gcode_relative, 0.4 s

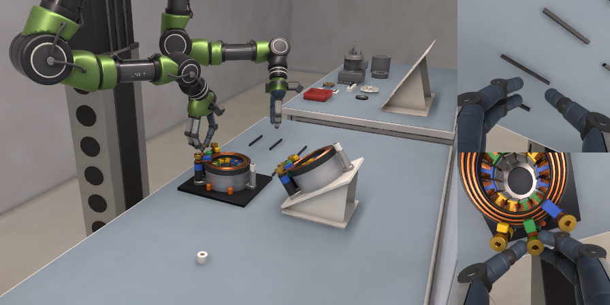R 194 -49 912, 0 -1 -100, -45 -90 1, 12, tips 0 -15 145, 12 14 146, -12 13 147. L 362 258 892, 0 0 -100, 22 -98 0, 26, tips 0 22 146, 12 -21 147, -12 -21 147. Base. Camera 548 -1153 1365, -22 90 -38, 97 24 0

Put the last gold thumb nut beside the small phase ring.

T1 G91 G1 X-0.7 Y0.7 Z-9.6 A-0.3 B0.1 C0.0 S0.0
T2 G91 G1 X0.0 Y0.0 Z0.0 A0.0 B0.0 C0.0 S25.7
